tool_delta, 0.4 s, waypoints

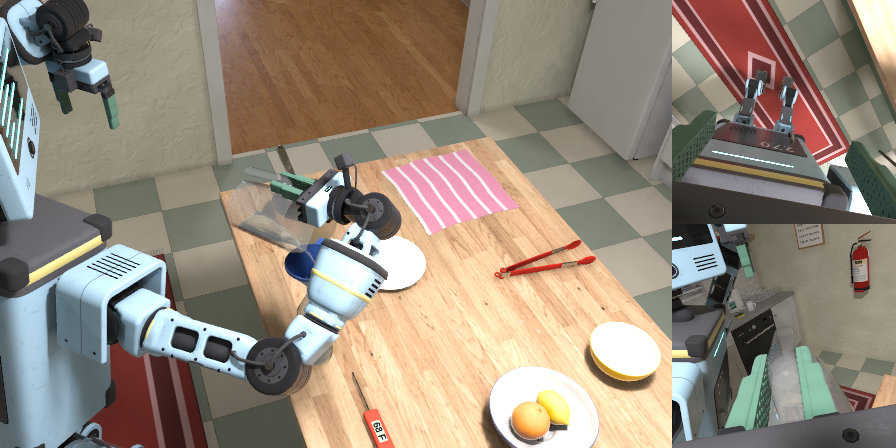R -92 803 989, -84 8 54, 54 0 84, 22. L -486 760 1148, 0 100 0, 90 0 -43, 110. Camera 2188, 1 68 74, 100 -1 0

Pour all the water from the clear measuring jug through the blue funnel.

R502499496500503500478 L500500500
